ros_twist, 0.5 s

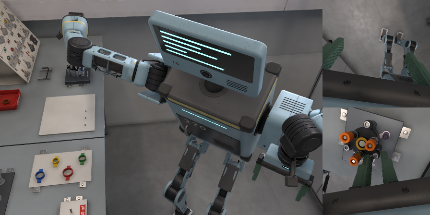R -3 -781 85, 20 3 -98, -36 -93 -10, 18. L 319 292 244, 0 0 -100, 0 -100 0, 110. Base. Camera 909 260 951, -65 -38 -66, -53 85 3

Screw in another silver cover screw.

right_twist: {linear: {x: 0.001, y: -0.009, z: 0.000}, angular: {x: -0.41, y: -0.08, z: 1.99}}
right_gripper: {position: 0.014}
left_twist: {linear: {x: 0.000, y: 0.000, z: 0.000}, angular: {x: 0.00, y: 0.00, z: 0.00}}
left_gripper: {position: 0.110}
cmd_vel: {linear: {x: 0.000, y: 0.000}, angular: {z: 0.000}}
